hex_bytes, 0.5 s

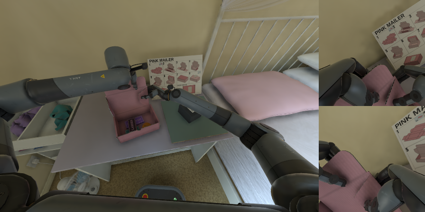R -98 427 471, -93 26 -27, -28 1 96, 15, tips 17 31 123, 25 61 124, 6 63 124, -14 61 121. L -130 356 468, 10 99 3, 21 0 -98, 4, tips 17 -35 123, 24 -56 125, 6 -53 124, -13 -51 119. Base. Head 3 48. Camera 1363, 0 74 67, 100 0 0

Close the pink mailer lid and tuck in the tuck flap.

800800800800800800FFF7FE84E7F27FD7BE7F78007D88028027E27F88847DA5FC7EA78B5CA8507FC8CC80281C70E7FD8006F97F77E66DD812800800800800800
